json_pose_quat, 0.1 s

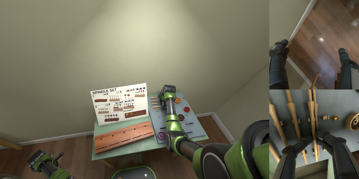R 591 -332 841, -22 0 -98, -98 -1 22, 3, tips 0 -10 144, 12 11 146, -12 11 146. L 322 558 681, 30 29 -91, -71 -57 -42, 126, tips 0 75 145, 12 -74 147, -12 -74 147. Base. Head -9 49. Camera 110 -11 1657, 65 -10 -75, -15 -99 0
{"right": {"position": [0.591, -0.332, 0.841], "rotation": [0.078, 0.706, -0.699, -0.079], "gripper": 0.003, "thumb": [0.000, -0.010, 0.144], "index": [0.012, 0.011, 0.146], "middle": [-0.012, 0.011, 0.146]}, "left": {"position": [0.322, 0.558, 0.681], "rotation": [0.200, -0.883, 0.417, -0.075], "gripper": 0.126, "thumb": [0.000, 0.075, 0.145], "index": [0.012, -0.074, 0.147], "middle": [-0.012, -0.074, 0.147]}, "base": [0.000, 0.000, 0.000], "head": [-0.152, 0.850]}

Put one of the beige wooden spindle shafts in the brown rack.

{"right": {"position": [0.590, -0.332, 0.840], "rotation": [0.078, 0.706, -0.699, -0.080], "gripper": 0.000, "thumb": [0.000, -0.002, 0.141], "index": [0.012, 0.005, 0.143], "middle": [-0.012, 0.005, 0.144]}}
